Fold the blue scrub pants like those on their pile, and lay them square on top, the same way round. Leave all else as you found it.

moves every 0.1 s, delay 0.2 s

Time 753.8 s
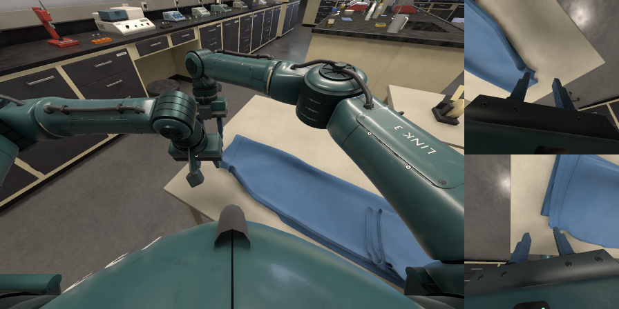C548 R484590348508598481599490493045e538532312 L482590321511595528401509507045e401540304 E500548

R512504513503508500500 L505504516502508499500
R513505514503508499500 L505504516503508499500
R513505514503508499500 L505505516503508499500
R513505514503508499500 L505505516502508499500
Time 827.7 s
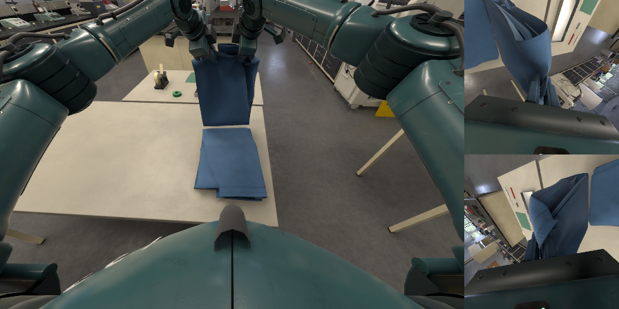C548 R507547408488573567496567426010e558518312 L484547410533571562504433575009e429526313 E500548

hold
hold
hold
hold
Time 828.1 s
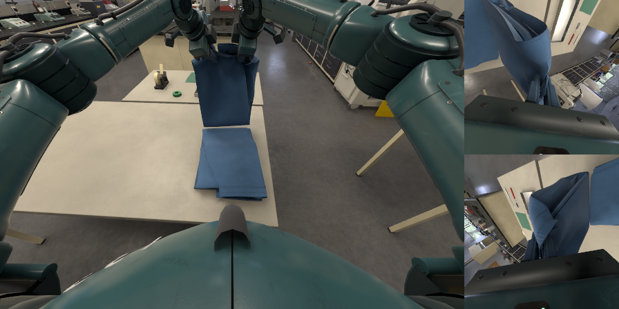C548 R507547408488573567495567426010e558518312 L484547410533571562504433575009e429526313 E500548

hold
hold
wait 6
R500504498 L500504499501501501500
R500509497 L500509497
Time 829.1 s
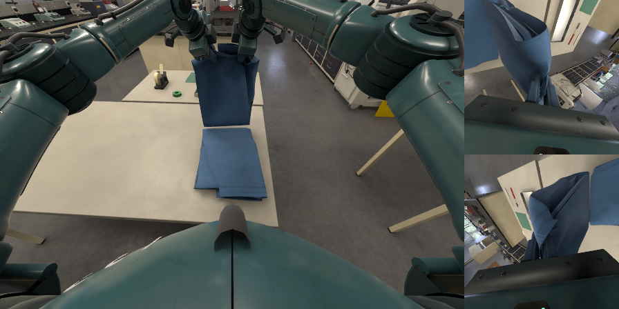C548 R507547408488573567495567426010e558518312 L484547410533571562504433575009e429526313 E500548

R500511496 L500511496
R499510495 L500510495
R500508492 L501508492
R500507489500499500500 L500507489
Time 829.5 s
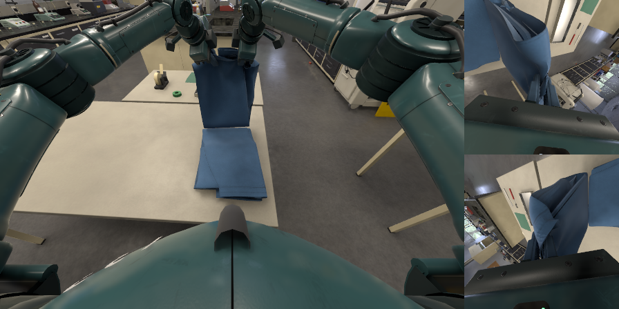C548 R507550407488573567495567426010e560520312 L484550409533571562505433574009e427528313 E500548

R501506486 L500506486501499500500
R501506484500499500500 L500506483
R501506483 L501506481500499500500e484498495
R501506482500499501500e517496496 L501506481
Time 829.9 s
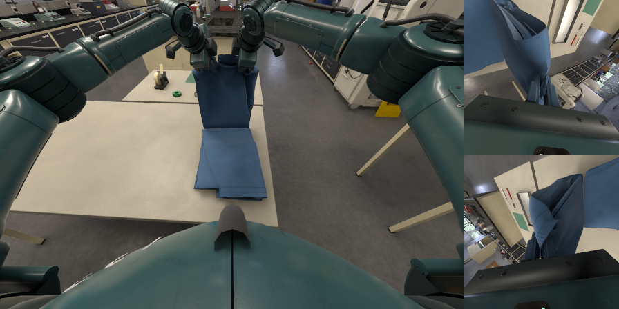C548 R507554403488573567496567426010e566520312 L484554404532571563504433574009e421530312 E500548

R501507482501499501500 L501506482
R501508482501499500500 L501508482501499500500
R500510482501499500500 L501510482
R501510482501499500500 L501510482501499500500
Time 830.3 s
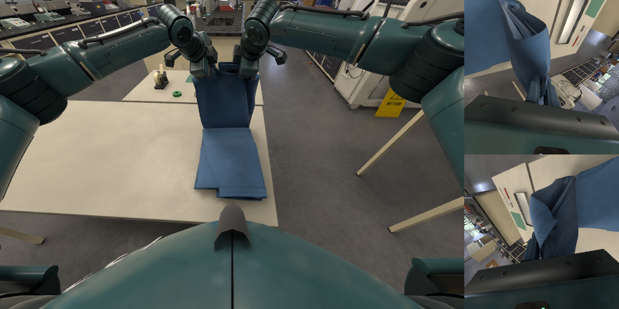C548 R507556396487573567497567426010e573519310 L484556397532571563503433574009e414530310 E500548

R501511482501499500500 L501510481502499500500
R501511482501499500500 L501510480
R501511481502499501500 L501511481502500501500
R501511481 L501511481
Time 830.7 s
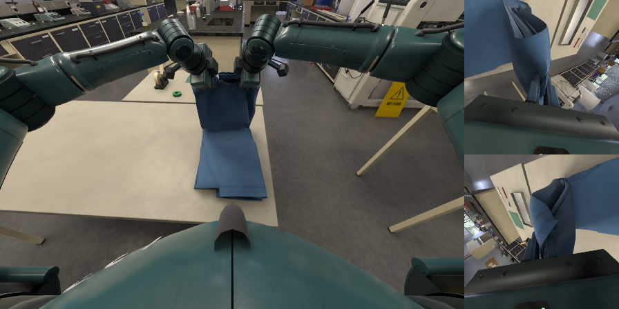C548 R508561388486572568499569427009e579520309 L485561389531570565501432573009e409532307 E500548

R501512482502499500500 L501512481502499500500
R501513482503499500500e510501496 L501513481502499500500
R501514481503499500500 L501513480503499500500
R501513481502499500500 L502513480503499500500
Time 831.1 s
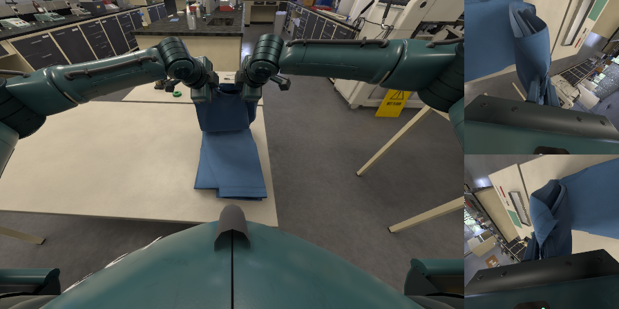C548 R508566380484570569499570429009e584522307 L485566381530568567501430571009e404534305 E500548

R502514482502499500500 L501513481503499500500
R501515482503499500500 L501514482503499500500
R501515482503499500500 L501515482503499500500e496506497
R501515482503499500500 L501514482503499500500
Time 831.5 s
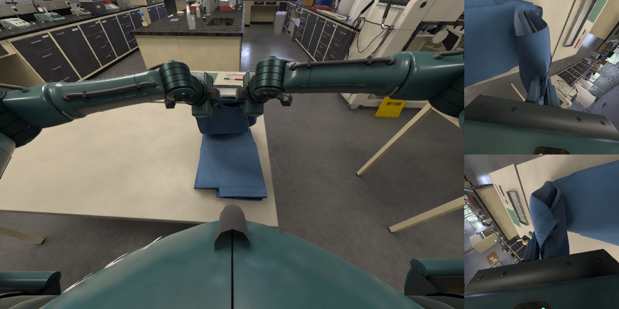C548 R509573371483567572501573432009e588524306 L486572371528565571499427568009e401538304 E500548

R502515483503500500500 L501514481503500501500
R501515483503500500500 L502515482503500501500
R501515483503500500500 L502516482503500500500
R501516483503500500500e504507500 L501515482503500500500
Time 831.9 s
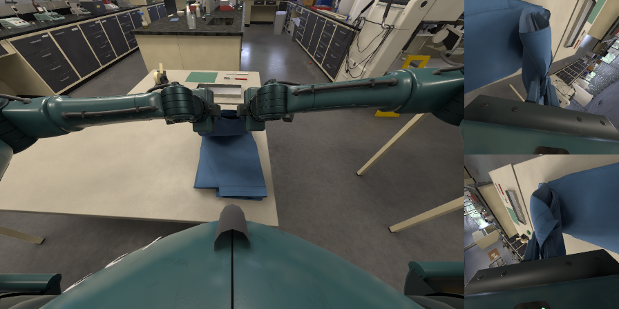C548 R509578363482564575502576435009e591527305 L486578363527562574499424565009e399540302 E500548

R501515484503499500500 L501515483503499500500
R501515484503499500500 L501515484503499500500
R502516485503500501500 L501516484503500500500
R501516486503500501500 L501515485503500500500
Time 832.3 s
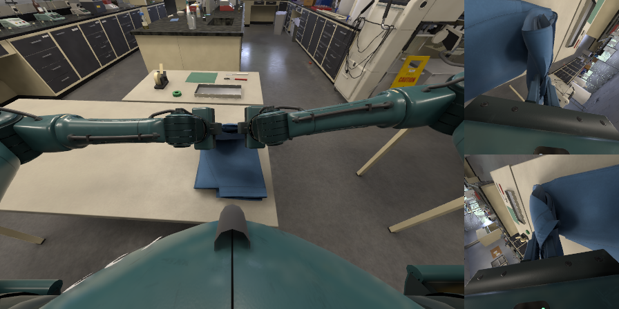C548 R510586356481561577502579438009e592532305 L487585356527559576498421561009e399546302 E500548

R501515486503500500500 L501515485503500501500
R500515487503500500500 L501516485503500501500
R501515487503500500500 L501515486503500500500
R501515488503499500500 L501515488503500500500
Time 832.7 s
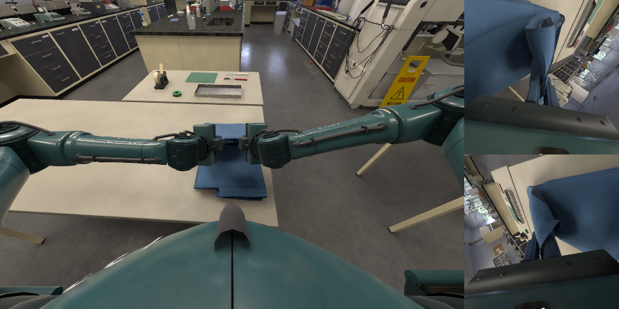C548 R510593350481558580502581442009e593538305 L487592349526556579498419558009e399552300 E500548

R501515489503499500500 L501514488503500500500
R501514490503500500500 L500514488503500500500
R500513490503500500500e496510501 L500514490503500500500
R500514490503500500500e496510501 L501513491503500500500
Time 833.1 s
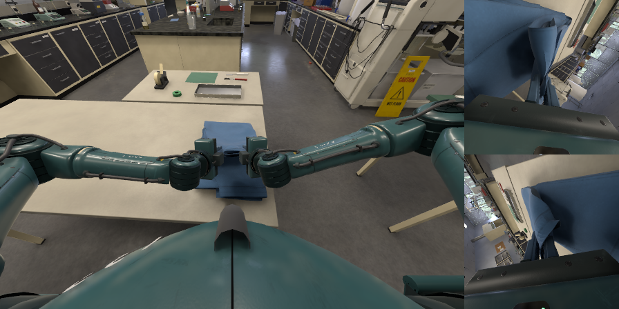C548 R511599345480554582503584445009e592544305 L488599344526552581498416555009e399559299 E500548

R500513491503500500500e498512500 L501513491503500501500
R501512492503500500500e497511500 L501513491
R501511493 L500511492502500500500
R500511493502500500500 L500510492502500500500
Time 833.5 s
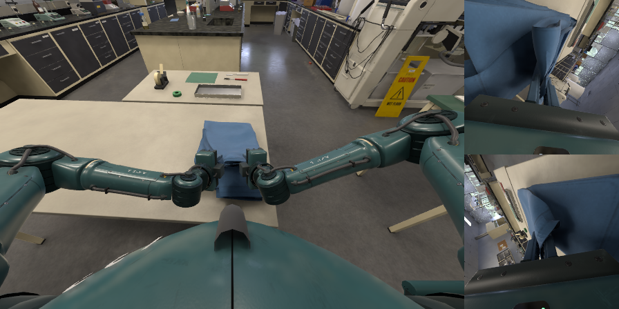C548 R511605340480551584503586449009e591549305 L488605340525549583498414551009e400564298 E500548

R500510494502500500500 L500510493502500500500e503505499
R500509495 L500509494502500500500
R500505497501500500500 L500505496
hold
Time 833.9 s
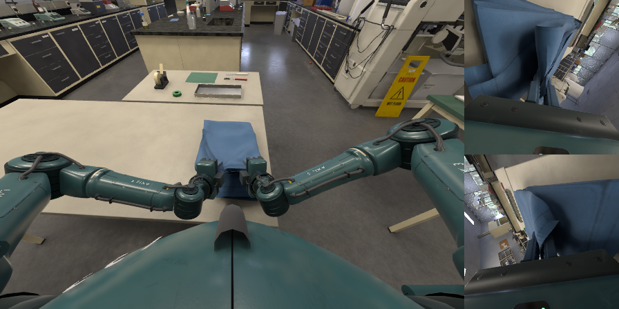C548 R511610338480549585503587451009e590553305 L488610337525547584498413549009e401567297 E500548

hold
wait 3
R501500501
hold
hold
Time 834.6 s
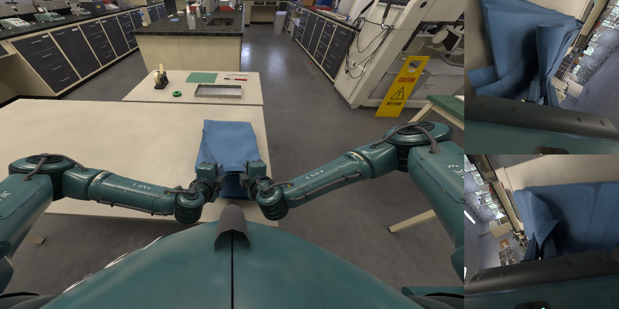C548 R511612337480548586503587452009e589555305 L488612336525546585498412548009e402568297 E500548

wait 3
R500501498501500501500 L501500498501500500500
R500502496 L502501496
R501502495502499500500 L502503495501500500500
R501503495502499500500 L502503494502500500500
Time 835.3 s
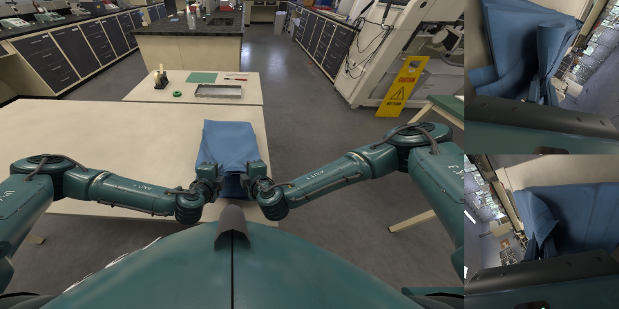C548 R511612336480547586502588452009e589555305 L488612335525546585498412548009e402569297 E500548

R500504495502500500500 L501503494502499500500
R500504495503500500500 L501504494502499500500
R500505495 L501505495502500500500
R500505496502500501500 L501505495503500500500
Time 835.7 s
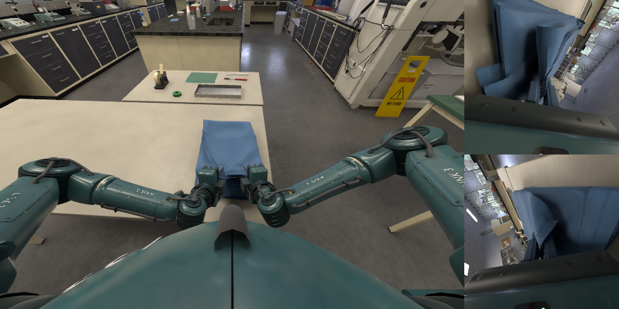C548 R511614334479545587502589454009e589557304 L489613333524544587498411546009e403571296 E500548

R500505497503500501500 L501505496503500500500
R500506497503500500500 L501505497503500500500
R500506497503500500500 L500505497
R499505498503500500500 L499505497502501500500
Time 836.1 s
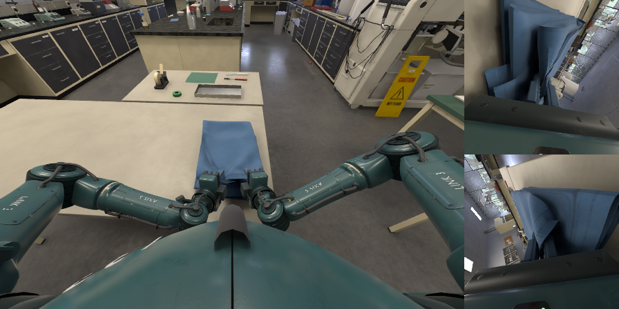C548 R511616333479542588502591458009e589560304 L489616332524541588498409542009e404574295 E500548

R499504498 L499505498503501500500
R499504499502500500500 L499504499502500500500
L500502499
hold
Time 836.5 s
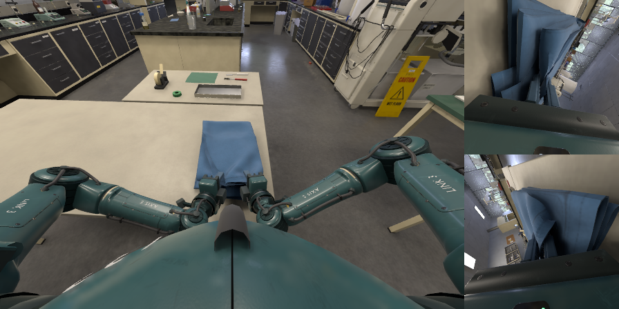C548 R511618332479539590502592461009e587563303 L489618331524537589498408539009e405576294 E500548

L500500499
R500500500
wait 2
R500498499 L500498498
R500496498 L500497497
R500495497 L500496496
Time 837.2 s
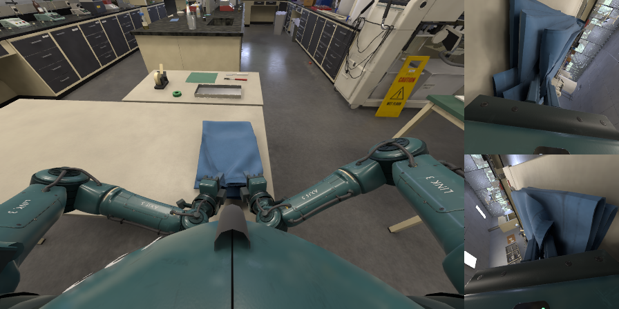C548 R511618332479538590502592461009e587564303 L489618331524537590498408539009e405576294 E500548

R500495496500500500500 L500495495
R500496495 L500496495
R500497495e499497502 L500497494
R501498494 L500498493
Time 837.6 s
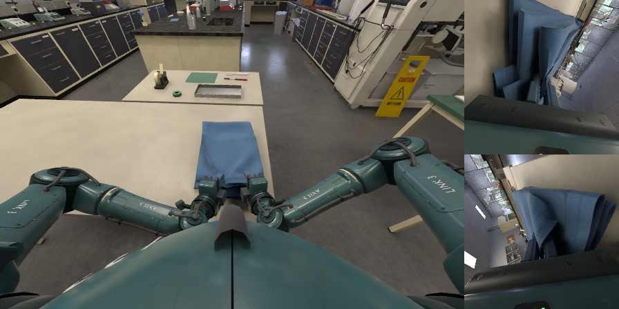C548 R511617330479539590502592461009e587563303 L489617329524538589498408539009e405576294 E500548

R500499493500500500500 L500499493
R500501493 L500500493
R500501495 L500501494
R500503497 L500503496
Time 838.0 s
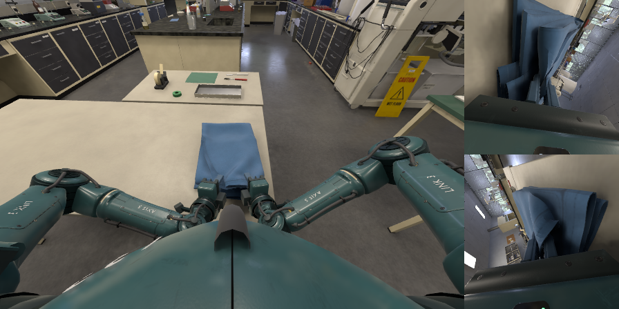C548 R511616328479539590502592461009e587563303 L489616327524538589498408539009e405577293 E500548

R500504499 L500504498
R499505499 L500505499
R499505499 L500504499
R500503500 L499502500e501499502
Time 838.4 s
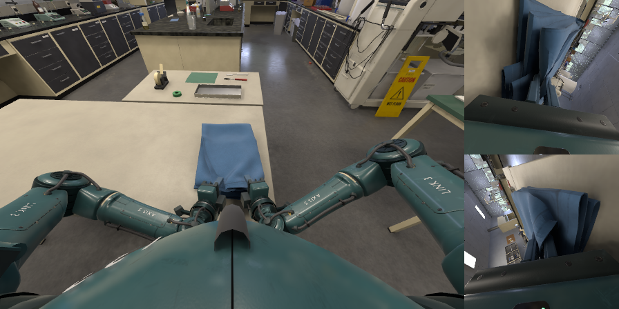C548 R511617327479539590502592461009e587564303 L489618325524537590498408539009e405578293 E500548

Le501498502
L500500500
hold
hold
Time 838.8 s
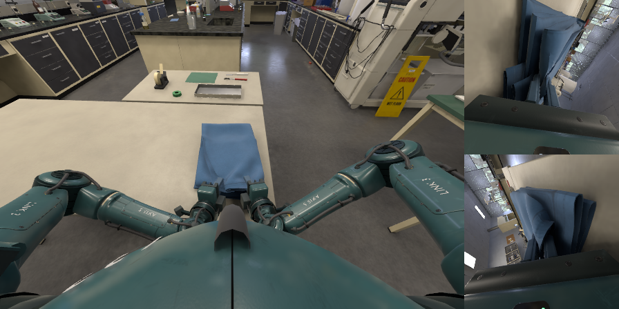C548 R511618327479539590502592461009e586565303 L489618325524537590498408539009e405578293 E500548

hold
R500499500500500500512
hold
R500499500
hold
R501500499
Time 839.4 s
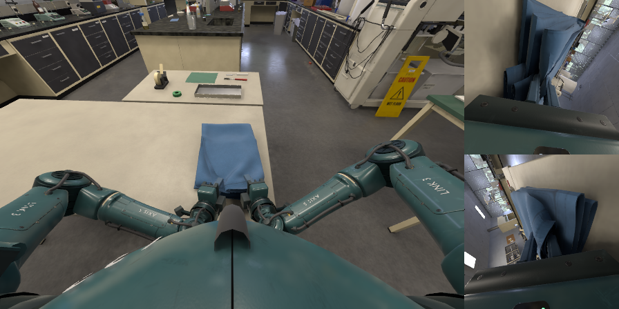C548 R511618327479539590502592461021e586565303 L489618325524537590498408539009e405578293 E500548

hold
R503500500
R506500500e508502495
R509500501e513503492
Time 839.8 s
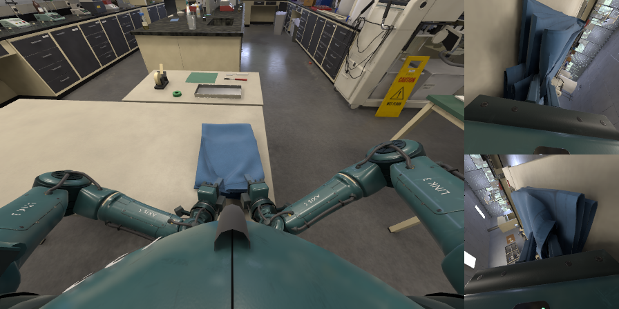C548 R511618327479539590502592461021e587565303 L489618325524537590498408539009e405578293 E500548

R511500501e515502491
R512500501
R513500500 L500500499
R513500500
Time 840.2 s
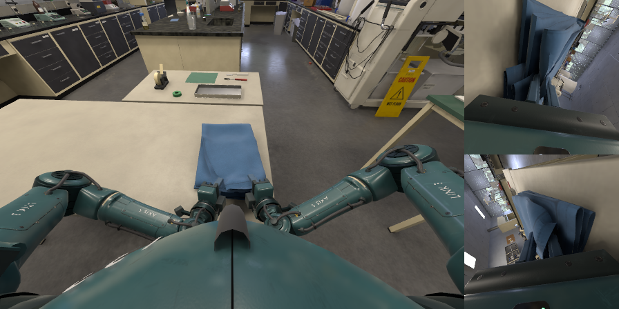C548 R515618327479539590502592461021e591566300 L489619325524537590498408539009e405578293 E500548

R512500500e514500491
R512500500e515502489
R513501499e516501488
R514501499
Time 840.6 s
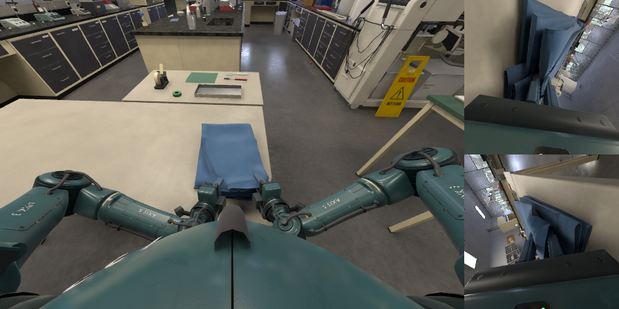C548 R520618327479539590502592461021e597564297 L489619325524537590498408539009e405578293 E500548

R514501499
R514501498
R514501497e514499488
R514500495e516502484
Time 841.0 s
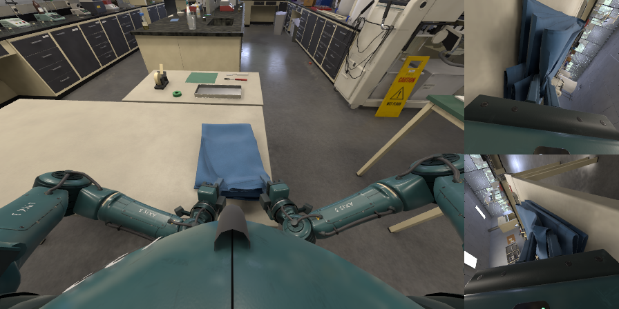C548 R526618326479539590502592461021e603564293 L489619325524537589498408539009e405578293 E500548

R514500493499500499500e516501483
R513499492e516500482
R513498492499500500500e515500481
R514498492e515497482
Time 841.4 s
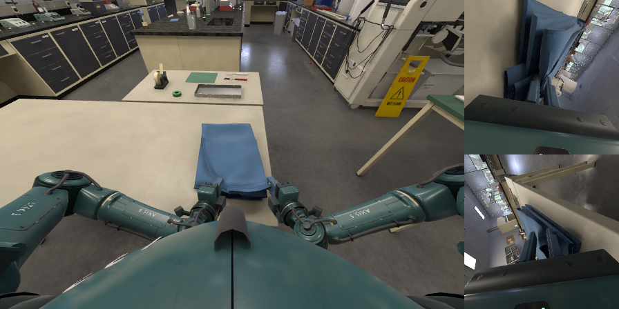C548 R532618323479540589502592460021e610564286 L489618325524537590498408539009e405578293 E500548

R514497492498500500500
R514495491497500500500
R514492491497500500500e518489480
R515489491497500500500e518490474
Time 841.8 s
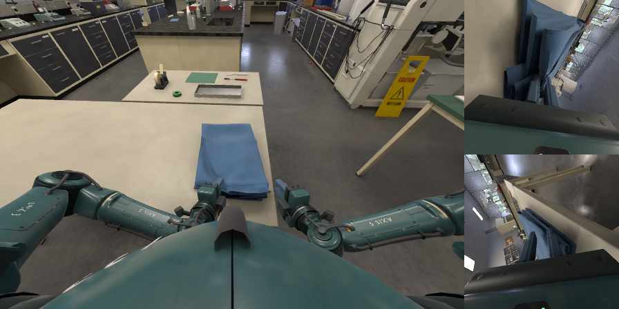C548 R538617320479542588502590458021e617562279 L489619325524537590498408539009e405578293 E500548

R514489491497500500500
R509493494
hold
hold
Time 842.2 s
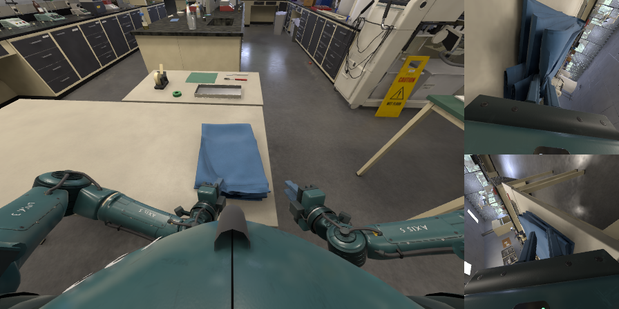C548 R544612316479546586502589454021e624557269 L489618325524537590498408539009e405578293 E500548

hold
R501499501499500500503 L500499500501500500514
R503499502499500500506 L500498500
R503498503499500500500 L500498500500500501500
R503497503499500500503 L500500499
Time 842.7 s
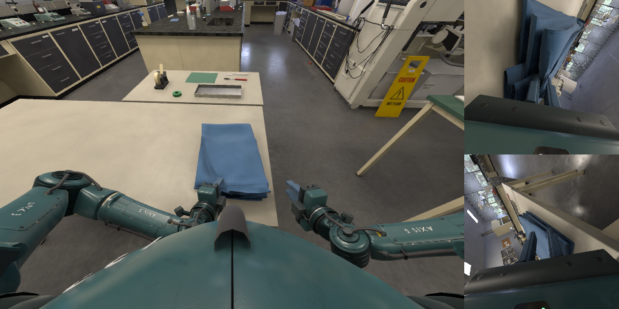C548 R545612316479547586503588453024e625556267 L489618325524537590498408539015e405578293 E500548

R503497503499500500500 L500499500
R504497503499500500503 L500499500
R505497504 L500499498
R504497504499500500504 L500500496
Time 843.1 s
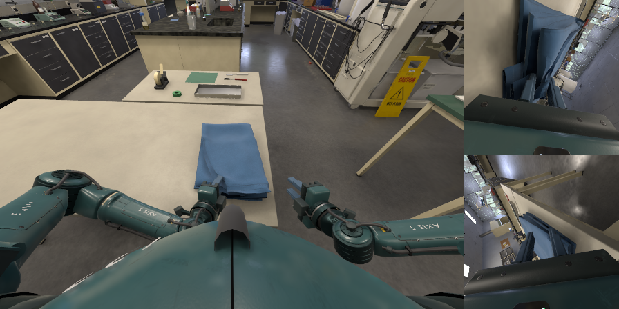C548 R546611317479548585503588452030e626554266 L489618325524537590498408539023e405578293 E500548

R505497504 L500500493
R505496504498500500504 L500500491
R505496504 L500500490
R505497504498500500505 L500500490
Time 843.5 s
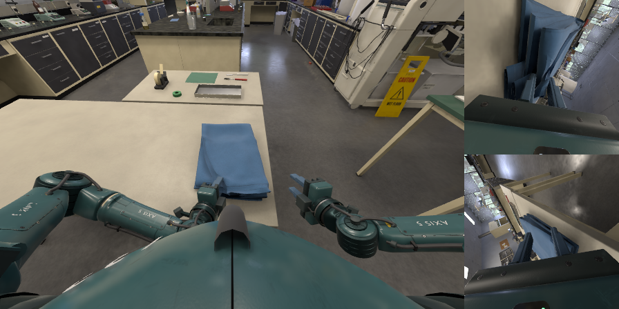C548 R548610319479549585503587450037e628552264 L489618324524537590498408539023e405578293 E500548

R505497504 L499500490
R505496504498500500505 L499500490
R506496505 L498500491500501500500
R506495505499500500505 L497500492500502500500e496497500
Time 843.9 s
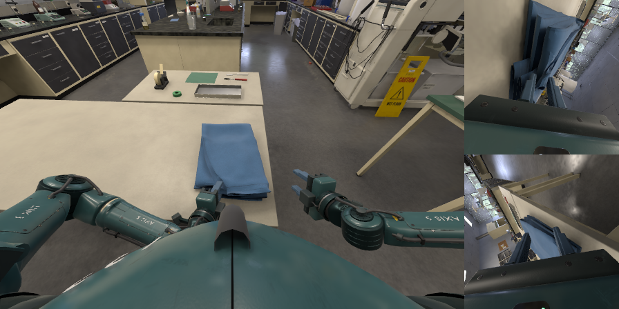C548 R550608321479551583503585448046e629549261 L488617319524537590498408539023e405580292 E500548

R506496504498500499500 L495500492499503500500
R506496504498500500505 L493498492499504500500
R505496505498500500500 L490498492499504500500
R506495506498501500504 L489499493500504500500
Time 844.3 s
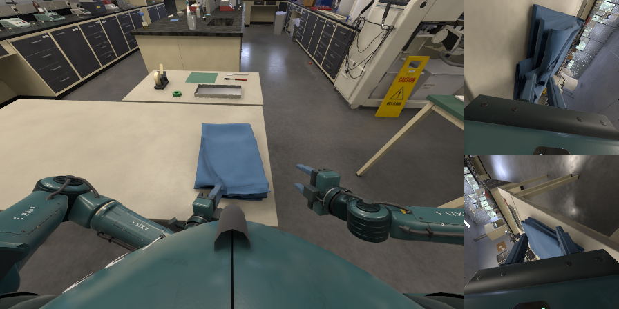C548 R552607323479553582503584446056e630547258 L487617316526537589499408539023e404580291 E500548

R506495505 L488499495500505500500
R506496505499500500505 L488497497499506500503
R506496505498500499500 L487496499498508500500
R506496505498500499505 L486496500498509500500
